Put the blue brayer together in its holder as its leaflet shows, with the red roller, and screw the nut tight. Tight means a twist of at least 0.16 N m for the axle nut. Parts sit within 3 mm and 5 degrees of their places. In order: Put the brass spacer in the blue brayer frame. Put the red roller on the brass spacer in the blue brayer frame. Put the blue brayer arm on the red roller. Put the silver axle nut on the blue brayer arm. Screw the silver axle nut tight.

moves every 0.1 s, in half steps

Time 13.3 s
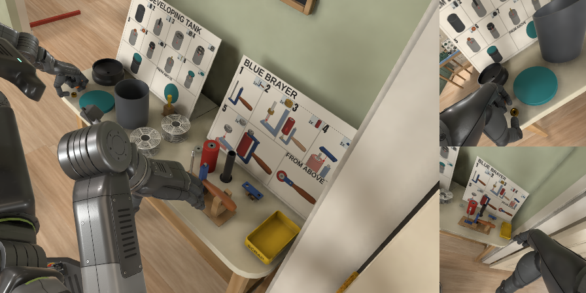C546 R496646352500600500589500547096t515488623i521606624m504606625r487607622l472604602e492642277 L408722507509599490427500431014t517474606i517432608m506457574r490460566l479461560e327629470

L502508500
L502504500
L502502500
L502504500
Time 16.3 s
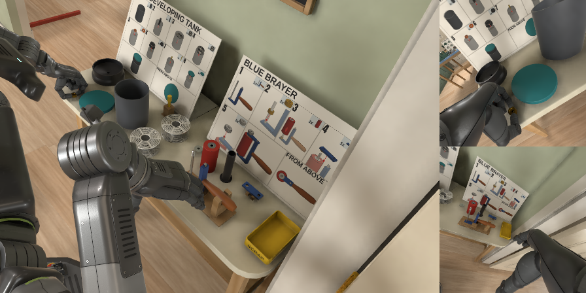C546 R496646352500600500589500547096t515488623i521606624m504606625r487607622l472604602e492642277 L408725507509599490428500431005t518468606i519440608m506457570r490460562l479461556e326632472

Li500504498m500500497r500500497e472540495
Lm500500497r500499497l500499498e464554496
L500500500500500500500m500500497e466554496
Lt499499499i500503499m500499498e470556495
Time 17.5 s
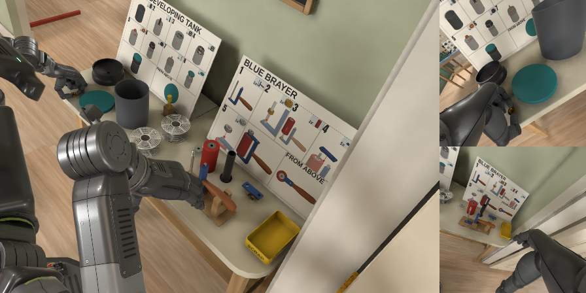C546 R496646352500600500589500547096t515488623i521606624m504606625r487607622l472604602e492642277 L408725507510599490428500431005t518468606i518440608m506456567r490459560l478460554e312663469

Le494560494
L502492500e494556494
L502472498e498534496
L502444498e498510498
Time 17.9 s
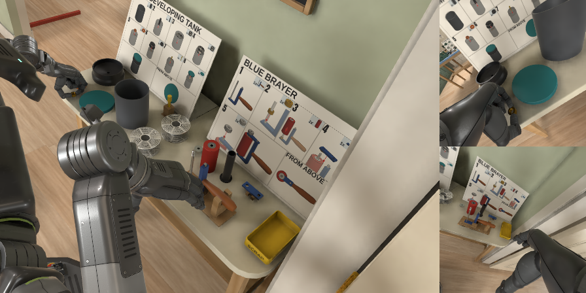C546 R496646352500600500589500547096t515488623i521606624m504606625r487607622l472604602e492642277 L408723507510599490428500431005t518468606i518440608m506456567r490459560l478460554e311673468

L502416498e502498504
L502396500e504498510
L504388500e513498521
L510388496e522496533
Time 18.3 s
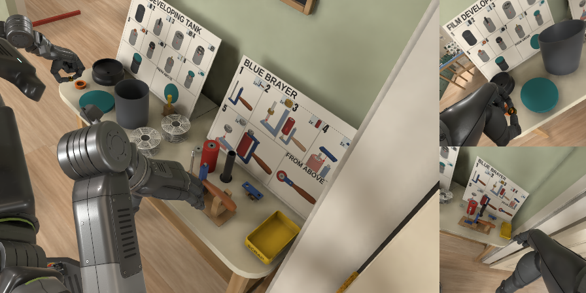C546 R496646352500600500589500547096t515488623i521606624m504606625r487607622l472604602e492642277 L408705507510599491428500431005t518468606i518440608m506456567r490459560l478460554e312673469

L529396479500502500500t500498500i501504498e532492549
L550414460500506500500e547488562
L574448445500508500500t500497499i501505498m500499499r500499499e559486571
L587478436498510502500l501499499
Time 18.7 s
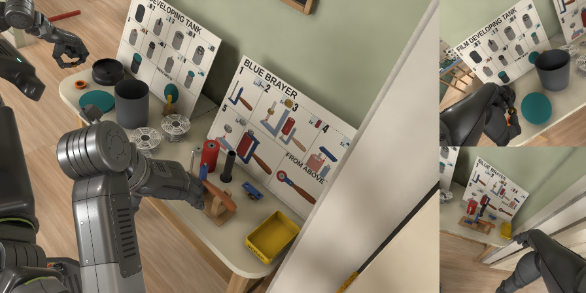C546 R496646352500600500589500546096t515488623i521606624m504606625r487607622l472604602e492642277 L416688500509599491426501433005t518468606i518440608m506456567r490459559l478460554e320671480

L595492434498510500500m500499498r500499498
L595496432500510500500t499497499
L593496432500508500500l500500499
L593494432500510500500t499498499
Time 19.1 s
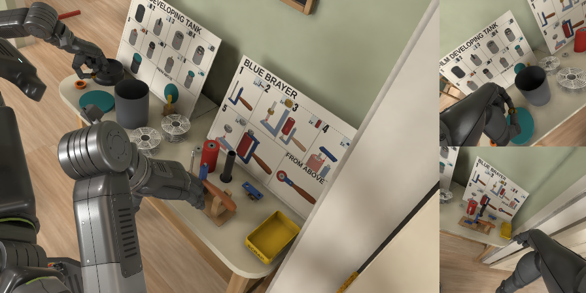C546 R496646352500600500589500547096t515488623i521606624m504606625r487607622l472604602e492642277 L434687487508599490422500438005t517468606i518440608m506455565r490458558l479459553e338669495

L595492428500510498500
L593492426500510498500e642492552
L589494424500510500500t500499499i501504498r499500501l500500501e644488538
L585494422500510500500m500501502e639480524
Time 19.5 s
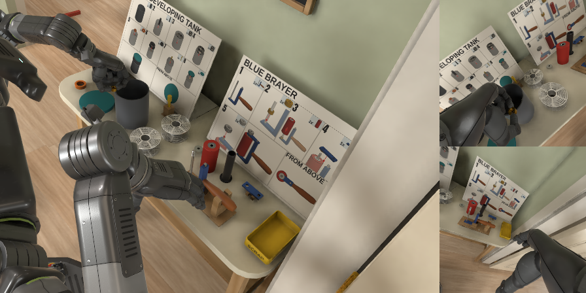C546 R496646352500600500589500547096t515488623i521606624m504606625r487607622l472604602e492642277 L452686473508599489418500443005t517468606i518440608m506455565r490458558l478459552e366667506

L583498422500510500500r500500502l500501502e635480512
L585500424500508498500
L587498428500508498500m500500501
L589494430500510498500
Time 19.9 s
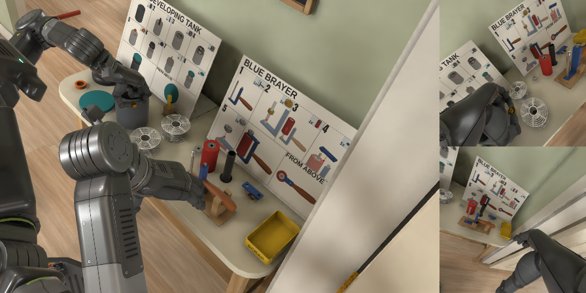C546 R496647352500600500589500546096t515488623i521606624m504606625r487607622l472604602e492642277 L468686458507599489414500448005t518468606i519440608m506456567r490458560l478460554e392664507

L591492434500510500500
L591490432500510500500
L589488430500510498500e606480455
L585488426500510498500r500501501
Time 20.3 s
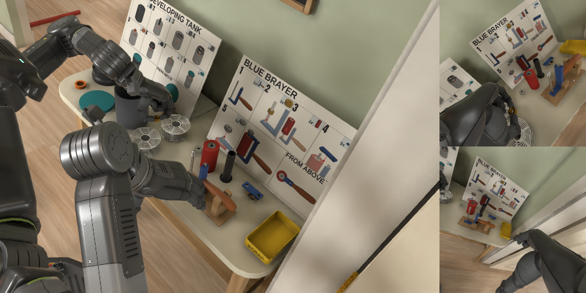C546 R496647352500600500589500546096t515488623i521606624m504606625r487607622l472604602e492642277 L486685445506599488411500454005t518468606i519440608m506456567r490458560l478460554e415662500

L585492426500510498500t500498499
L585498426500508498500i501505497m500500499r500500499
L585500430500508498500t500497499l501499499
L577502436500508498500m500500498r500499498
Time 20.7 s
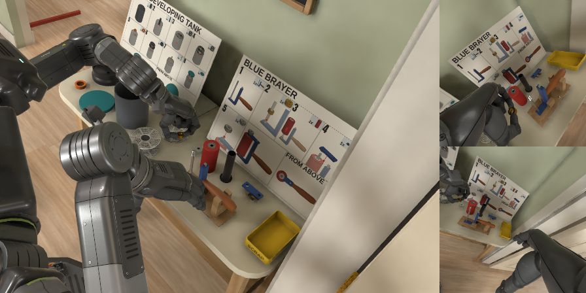C546 R496647352500600500589500546096t515488623i521606624m504606625r487607622l472604602e492642277 L503684430505599488409500460005t518468606i519440608m506456567r490458559l478460554e433659488

L556508453500506498500l500499498e546498458
L535512472500504498500i500505497r499499498
L514508489m500499499
Lt499499499i500504498
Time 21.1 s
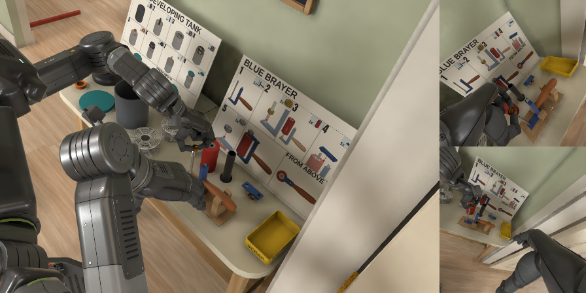C546 R496647352500600500589500546096t515488623i521606624m504606625r487607622l472604602e492641277 L512686423505599488407500463005t518468607i518440608m506456565r490457558l478459552e440659482

L498498502m500500501r500501501l501500501
Lm500501502r500501502l501501502
hold
Lm500500502r500500502
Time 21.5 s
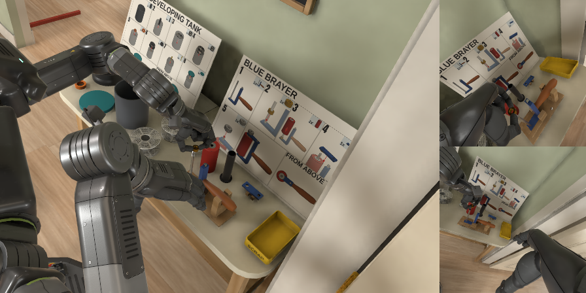C546 R496647352500600500589500547096t515488623i521606624m504606625r487607622l472604602e492642277 L512686423505599488407501462005t517468606i518440608m506456567r490458560l479460554e440660482

hold
L494498502
hold
L494496500
L496496500
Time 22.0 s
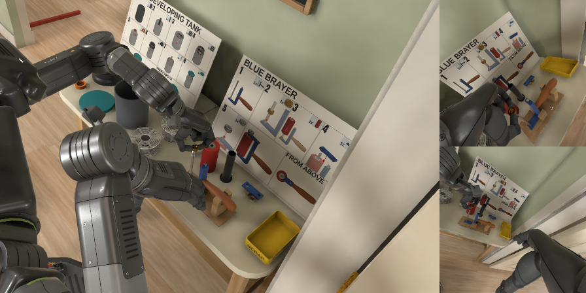C546 R496647352500600500589500547096t515488623i521606624m504606625r487607622l472604602e492642277 L512686424505599488407500462005t517468606i518440608m506456568r490458560l479460554e440660482

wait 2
L496498500
L494500498
L492500498
L492500498
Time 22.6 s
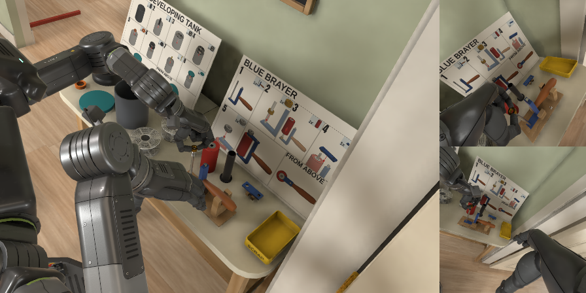C546 R496647352500600500589500547096t515488623i521606624m504606625r487607622l472604602e492642277 L511687423506599488407501463005t517468606i518440608m506456568r490458560l479460554e440660482

L492500500
L492504500
L494508502
L498508502
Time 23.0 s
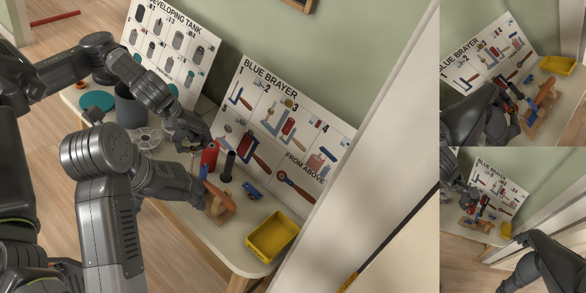C546 R496647352500600500589500547096t515488623i521606624m504606625r487607622l472604602e492642277 L510688423506599488407501462005t517468606i518440608m506456568r490458560l479460554e439660483

L500508502
L498508500
L496496500
hold
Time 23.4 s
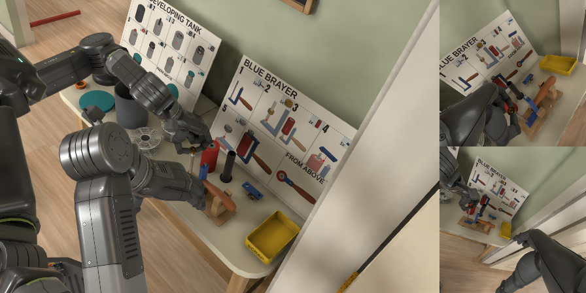C546 R496647352500600500589500547096t515488623i521606624m504606625r487607622l472604602e492642277 L510689423506599488407501462005t517468606i518440607m506456568r490458560l479460554e439661483

hold
L498498500
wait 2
L498496500
L498496498
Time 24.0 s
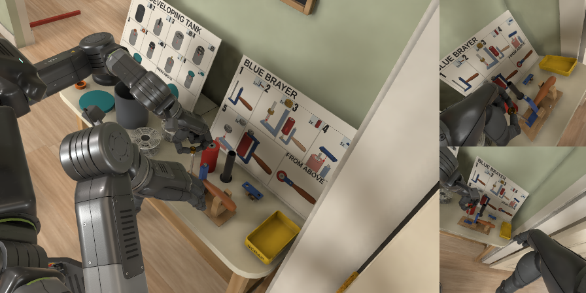C546 R496647352500600500589500547096t515488623i521606624m504606625r487607622l472604602e492642277 L510688423505599488407500462005t517468606i518440608m506456568r490458560l479460554e439661483

L500496496
L500500496
L498504500
L498506502
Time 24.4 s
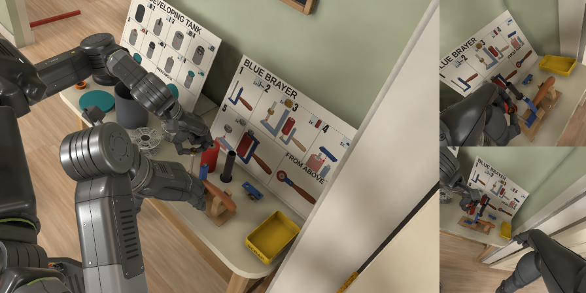C546 R496647352500600500589500547096t515488623i521606624m504606625r487607622l472604602e492642277 L511689422506599488407501463005t517468606i518440608m506456568r490458560l479460554e440661482

L498508502
L498496500
hold
L496494502
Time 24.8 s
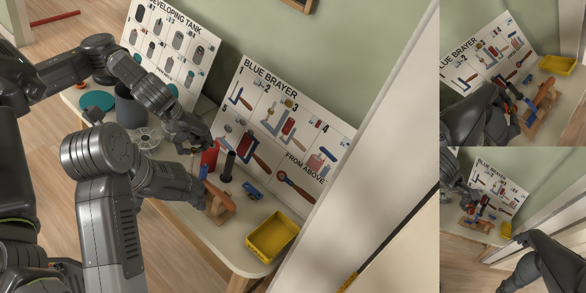C546 R497647352500600500589500547096t515488623i521606624m504606625r487607622l472604602e492642277 L511689422505599488407500462005t517468606i518440608m506456568r490458560l479460554e440661482

hold
hold
hold
L498496500
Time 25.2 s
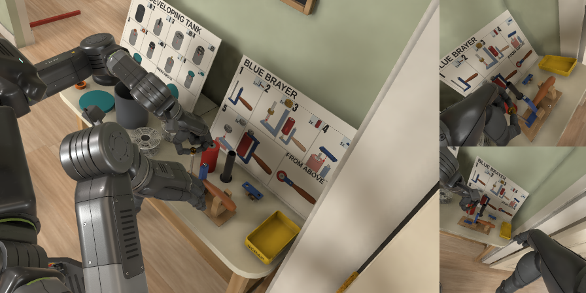C546 R496647352500600500589500547096t515488623i521606624m504606625r487607622l472604602e492642277 L511689422505599488407501462005t517468606i518440608m506456568r490458560l479460554e440661482

L496494502
L494494504
hold
L494502502
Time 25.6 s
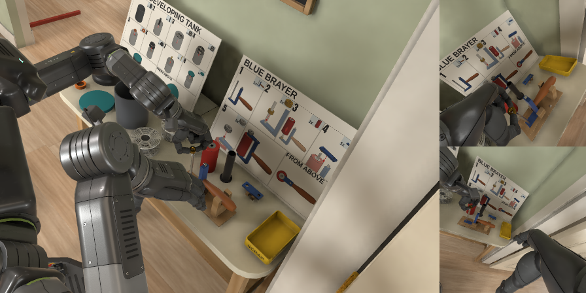C546 R496647352500600500589500547096t515488623i521606624m504606625r487607622l472604602e492642277 L510688423506599488407501462005t517468606i518440608m506456568r490458560l479460554e440661483

L496506500
L498508500
L498496500
hold
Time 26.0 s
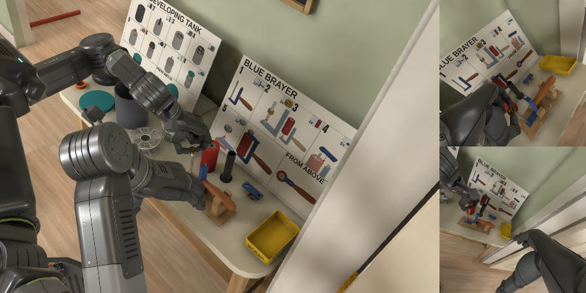C546 R496647352500600500589500547096t515488623i521606624m504606625r487607622l472604602e492642277 L510688423506599488407501462005t517468606i518440607m506456568r490458560l479460554e439661483

hold
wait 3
L496498500
L496496498t501498499i501503499
hold
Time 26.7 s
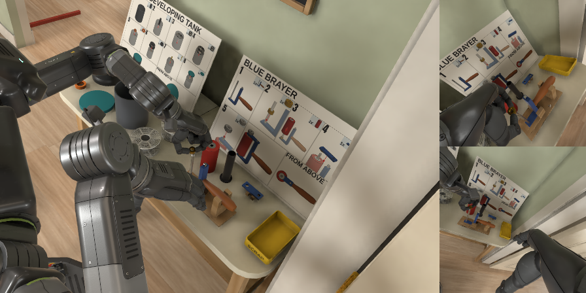C546 R496647352500600500589500547096t515488623i521606624m504606625r487607622l472604602e492642277 L510688423505599488407501462005t517468607i518440608m506456568r490458560l479460554e440661483

L498500498
L498506500
L498508500
L498508500
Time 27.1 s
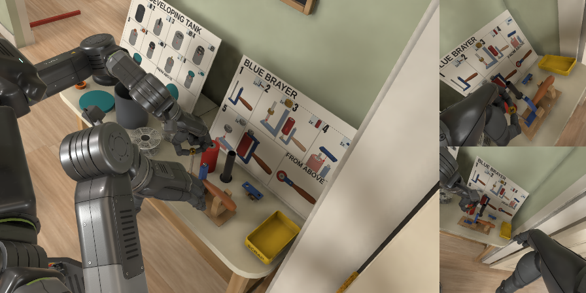C546 R496647352500600500589500547096t515488623i521606624m504606625r487607622l472604602e492642277 L510689422506599488407501463005t518468607i519440608m506456568r490458560l479460554e440662483

L498496502
hold
hold
L496498500
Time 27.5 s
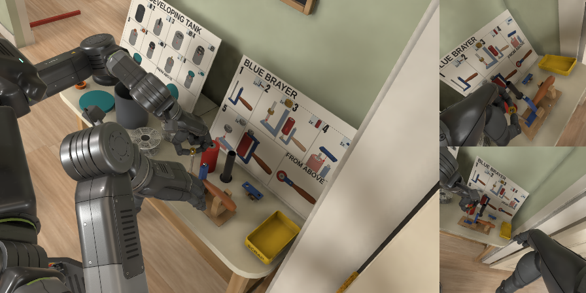C546 R497647352500600500589500547096t515488623i521606624m504606625r487607622l472604602e492642277 L510689422505599488407500463005t518468606i519440608m506456568r490458560l479460554e440661482

hold
hold
hold
L500494500
L502492500
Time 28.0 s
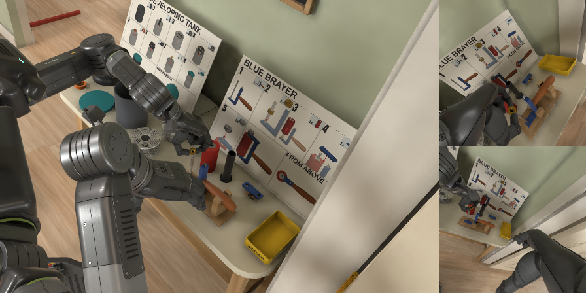C546 R496647352500600500589500547096t515488623i521606624m504606625r487607622l472604602e492642277 L510689422505599488407500462005t518468606i519440608m506456568r490458560l479460554e440661482

L500496500
L498504502
L496510502
L498510502
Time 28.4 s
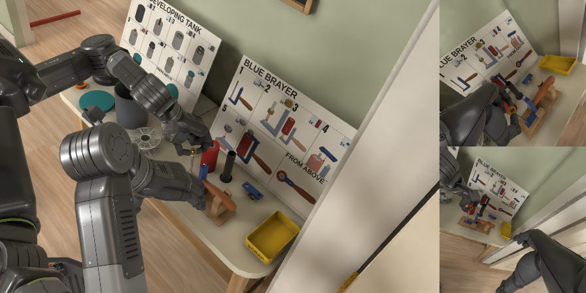C546 R496647352500600500589500547096t515488623i521606624m504606625r487607622l472604602e492642277 L511689422505599488407501462005t518468606i519440608m506456568r490458560l479460554e440662482

L498508500
L496496500
L496492500
hold
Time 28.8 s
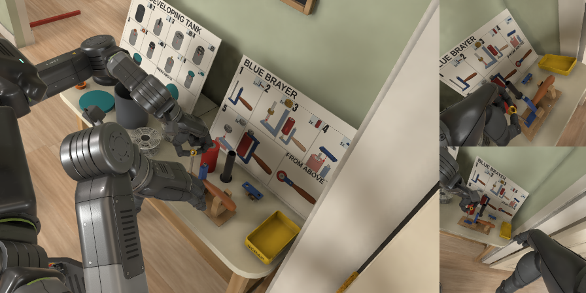C546 R497647352500600500589500546096t515488623i521606624m504606625r487607622l472604602e492642277 L511690422505599488407500463004t518468606i519440608m506456568r490458560l479460554e440662482

hold
hold
hold
L498492502496500498500
L498486502492500496500
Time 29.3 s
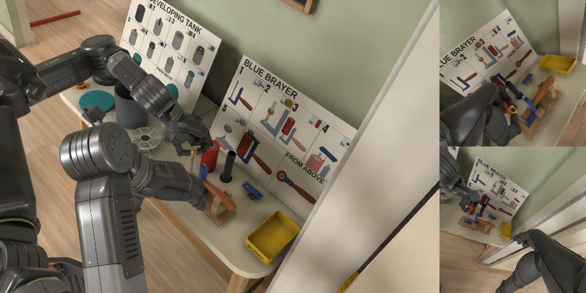C546 R496647352500600500589500547096t515488623i521606624m504606625r487607622l472604602e492642277 L511689422506599487407500463005t518468606i519440608m506456568r490458560l479460554e440662482

L498486502486500495500
L498492502484500495500
L498496504482500493500
L496496504482500491500
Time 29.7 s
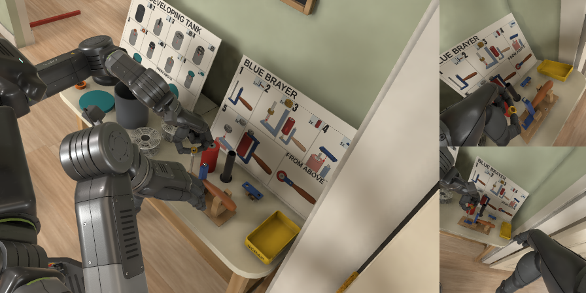C546 R496647352500600500589500547096t515488623i521606624m504606625r487607622l472604602e492642277 L511688422509597477407500463005t518468606i519440608m506456568r490458560l479460554e438665485

L496498504480500491500
L496496504478500491500
L498496504478500491500
L496496504478500491500
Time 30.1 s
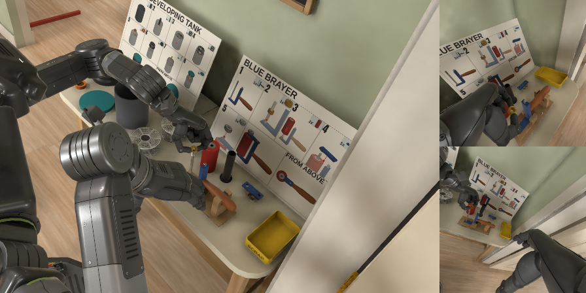C546 R496647352500600500589500547096t515488623i521606624m504606625r487607622l472604602e492642277 L511687422515592464407500462005t518468606i519440608m506456568r490458560l479460554e433670489

L496498506478500491500
L496498506476500491500
L498498504475500489500
L498498502473502489500
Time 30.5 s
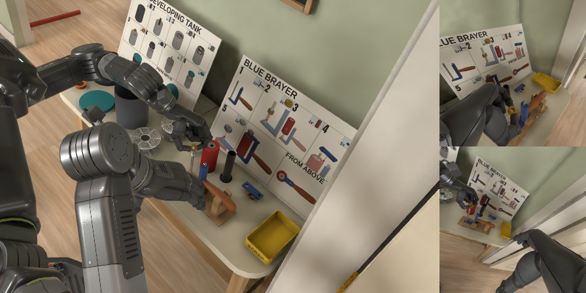C546 R496647352500600500589500547096t515488623i521606624m504606625r487607622l472604602e492642277 L511687422520584450407500462005t518468606i519440608m506456568r490458560l479460554e429677492

L500500504473500489500
L498500504474500491500e473530513
L498502504476500491500
L496500502475500489500
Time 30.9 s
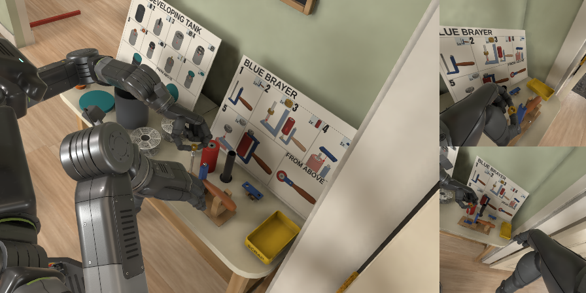C546 R496647352500600500589500547096t515488623i521606624m504606625r487607622l472604602e492642277 L512687423525573436407499463005t518468606i519440608m506456568r490458560l479460554e423683495

L498500504473500489500
L496500504475500489500
L498502504476500491500
L498500502480500491500
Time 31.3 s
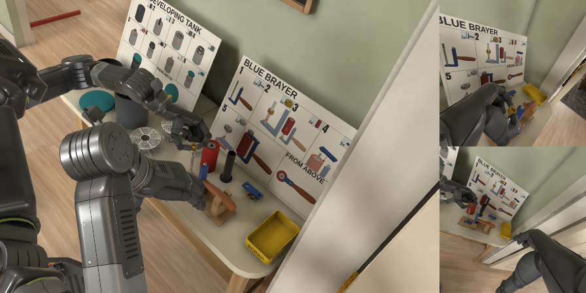C546 R496647352500600500589500547096t515488623i521606624m504606625r487607622l472604602e492642277 L512687423530560425407500463005t518468606i519440608m506456568r490458560l479460554e418690496

L498500500486500495500
L498498500
hold
hold
